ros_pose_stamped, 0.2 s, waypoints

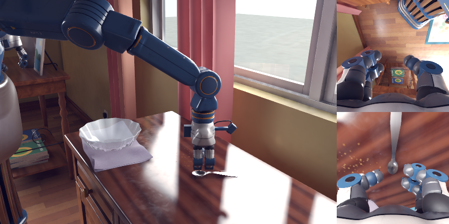R 119 -764 50, -3 -1 -100, -97 -22 3, 33, tips 0 -29 107, 15 27 109, -15 28 109. L 380 3 224, 9 -10 -99, -70 70 -13, 40, tips 0 32 116, 15 -31 118, -15 -30 118. Camera -658 -856 483, 91 22 -35, 23 -97 0
right_pose: {position: {x: 0.1187, y: -0.7638, z: 0.0504}, orientation: {x: 0.782, y: -0.624, z: -0.007, w: 0.014}}
right_gripper: {position: 0.0335}
right_thumb: {thumb_x: 0.0000, thumb_y: -0.0287, thumb_z: 0.1068}
right_index: {index_x: 0.0152, index_y: 0.0272, index_z: 0.1087}
right_middle: {middle_x: -0.0151, middle_y: 0.0275, middle_z: 0.1086}
left_pose: {position: {x: 0.3800, y: 0.0033, z: 0.2238}, orientation: {x: -0.379, y: 0.923, z: -0.062, w: 0.023}}
left_gripper: {position: 0.0399}
left_thumb: {thumb_x: 0.0000, thumb_y: 0.0320, thumb_z: 0.1162}
left_index: {index_x: 0.0153, index_y: -0.0305, index_z: 0.1176}
left_middle: {middle_x: -0.0152, middle_y: -0.0305, middle_z: 0.1177}

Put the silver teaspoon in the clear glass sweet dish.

right_pose: {position: {x: 0.1182, y: -0.7637, z: 0.0504}, orientation: {x: 0.782, y: -0.624, z: -0.007, w: 0.015}}
right_gripper: {position: 0.0359}
right_thumb: {thumb_x: 0.0000, thumb_y: -0.0299, thumb_z: 0.1077}
right_index: {index_x: 0.0152, index_y: 0.0286, index_z: 0.1089}
right_middle: {middle_x: -0.0149, middle_y: 0.0289, middle_z: 0.1098}
left_pose: {position: {x: 0.3805, y: 0.0035, z: 0.2236}, orientation: {x: -0.379, y: 0.923, z: -0.063, w: 0.023}}
left_gripper: {position: 0.0400}
left_thumb: {thumb_x: 0.0000, thumb_y: 0.0321, thumb_z: 0.1161}
left_index: {index_x: 0.0153, index_y: -0.0307, index_z: 0.1176}
left_middle: {middle_x: -0.0152, middle_y: -0.0306, middle_z: 0.1177}
